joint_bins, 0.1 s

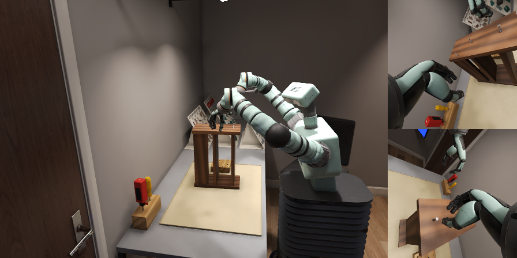R joints 138 63 -81 98 139 -82 49, 460 -39 428, 0 0 -100, 71 70 0, 20, tips 13 23 105, 20 55 106, 6 55 105. L joints 126 76 -78 94 136 -82 35, 527 159 408, 4 -4 -100, -76 64 -6, 30, tips 13 -18 104, 18 -60 106, 3 -61 105. Torso joints 190. Base. Camera 362 1444 821, 20 -93 -31, -98 -20 -4

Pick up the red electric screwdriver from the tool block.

129 128 128 126 130 126 128 63 128 128 128 128 128 128 128 128 128 128 128 128 128 128 128 128 94 128 128 128 128 128 128 128 128 128 128 128 128 128
